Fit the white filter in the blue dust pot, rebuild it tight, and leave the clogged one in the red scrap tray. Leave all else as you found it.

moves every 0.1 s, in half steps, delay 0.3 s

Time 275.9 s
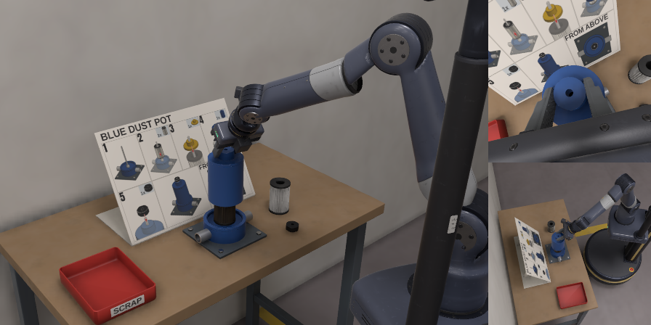C526 R490652579471576557589500546040e572566509

R492416488502498502500
R482444477502494502500
R468484462500490500500
R456520448500488500500
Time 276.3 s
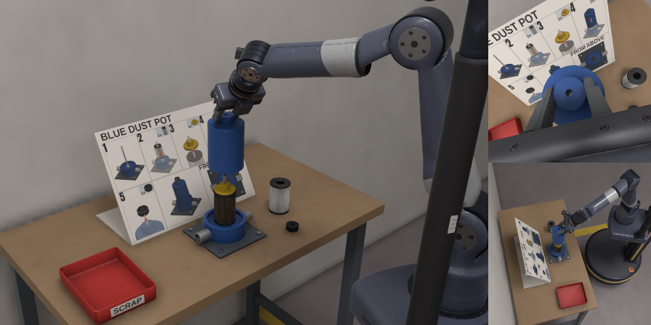C526 R490628578470577557589500546040e579562505

R449550441500486500500
R446562436500484502500
R448568436500484502500
R452574437500484500500
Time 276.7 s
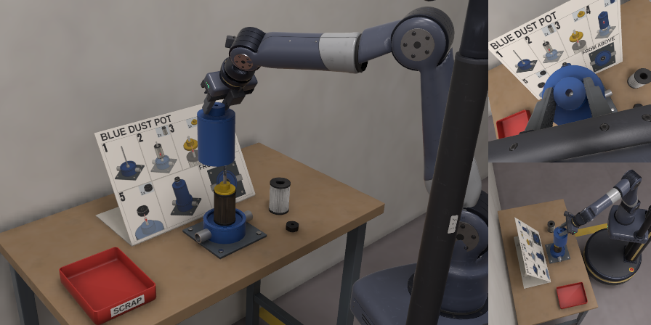C526 R483624571467576555585500552040e578563503

R455580444500486500500
R462586451500488500500
R469592458500490500500
R475596465500492500500
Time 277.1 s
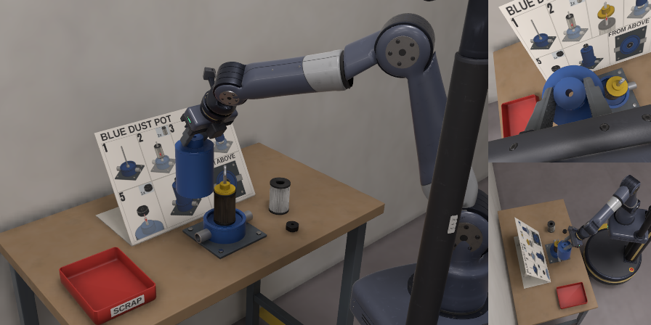C526 R471640557460576551579500562040e570566502

R482600475500494500500
R491598484500496500500
R497582491
R501560496
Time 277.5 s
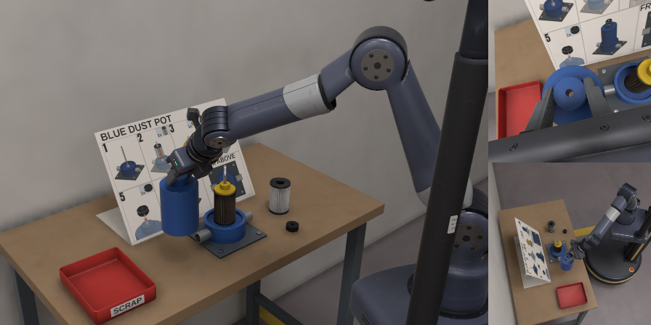C526 R463660548456576548574500567040e559572502

R502540498
R502524498
R502510498
hold
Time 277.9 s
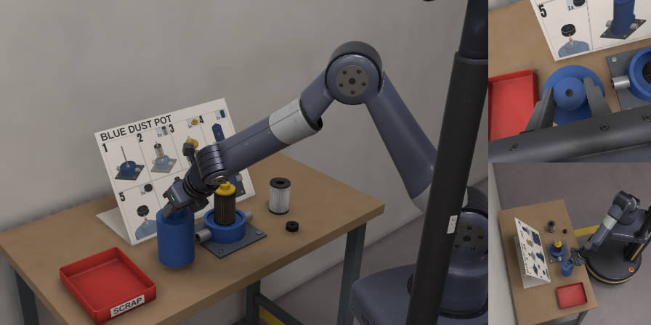C526 R461679546456576547573500569040e549579503

hold
R502500500500498500524
hold
hold
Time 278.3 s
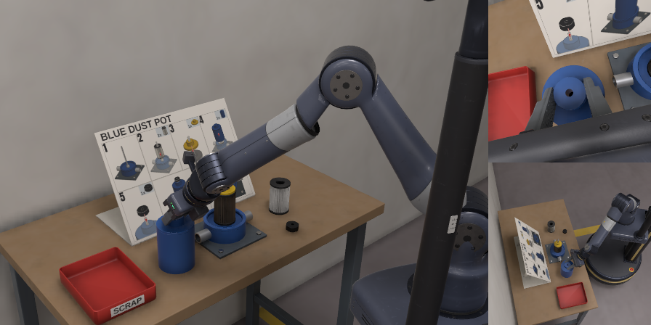C526 R461682546456576547573500569040e548580503

hold
hold
hold
R504496499
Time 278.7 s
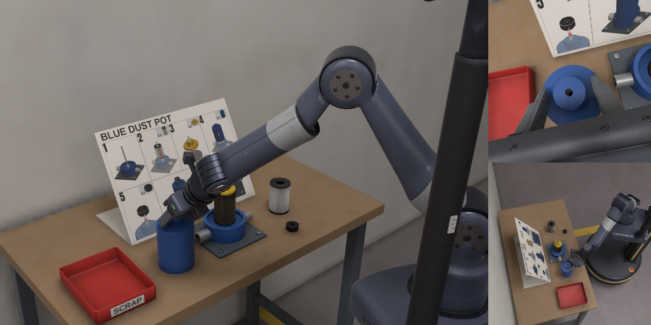C526 R461682546455576547572500569063e548581504

R510484491
R518468487500502500500
R534450490500504500500
R547442500500506500500
R552452517500510500500
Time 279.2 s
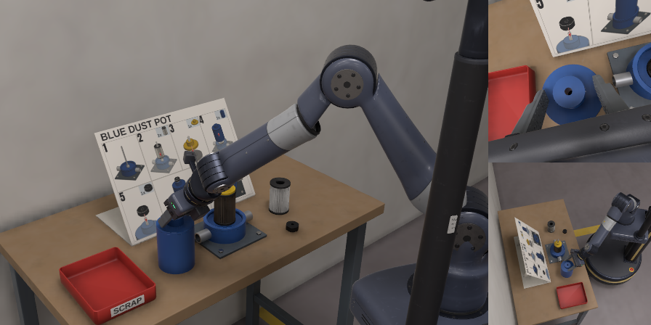C526 R462681545455576547572500569064e549580503

R551466531500512500488
R543480536500510500500
R538488537500510500500
R545490548500514500500
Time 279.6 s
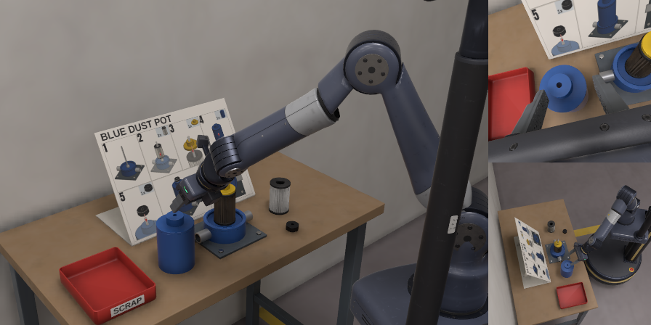C526 R470671545457576549575500566064e558572501

R558486563500518500500
R565484570500518500500
R565486570500518500500
R552490553500514500500
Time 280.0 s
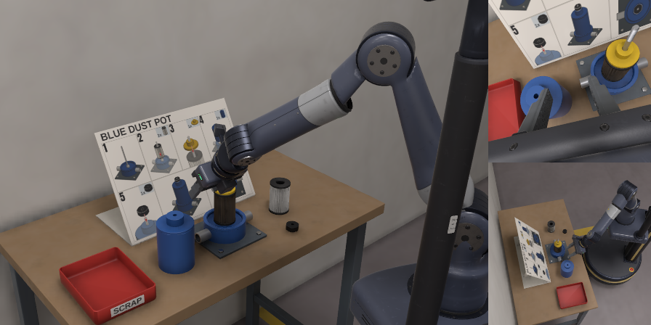C526 R480667554462576553581500559052e564569503

R536494537500510500500
R519496519500506500500
hold
hold
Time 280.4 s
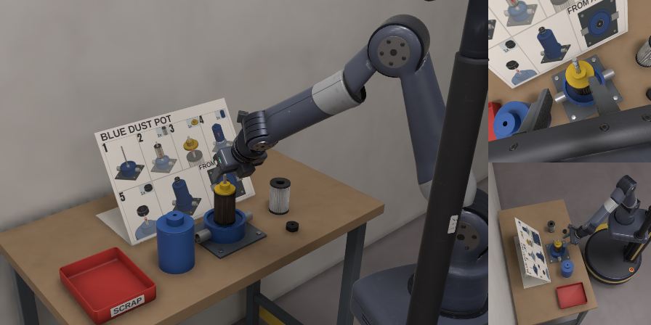C526 R492665568468576556587500548052e570567507

hold
hold
R499508506
R494520513
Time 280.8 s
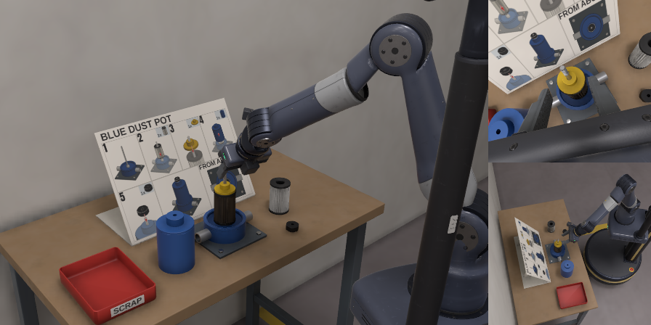C526 R494665570470576557589500546052e571566508

R490530523
R489536527
R490532525
R493526519
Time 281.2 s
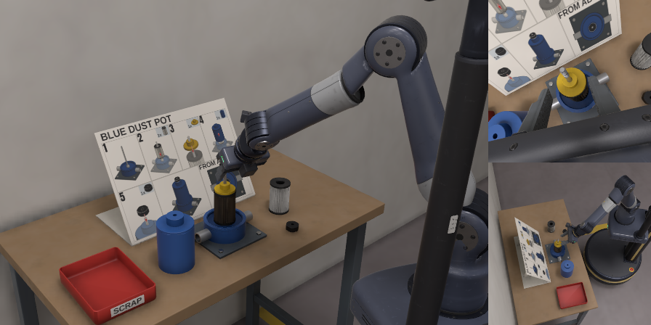C526 R493668572470576557589500546052e569568509

R494518513
R496514511
hold
R502500502
